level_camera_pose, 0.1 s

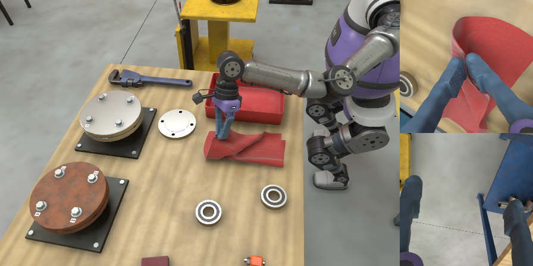R 260 608 1239, 0 100 0, -20 0 -98, 100. L 20 725 597, -13 92 -38, -42 29 86, 2. Camera 809, -5 77 64, 100 6 0
R565652560500600500480500402100 L505681399487592462458529586002

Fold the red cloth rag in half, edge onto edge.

L502686406491589456451534580002
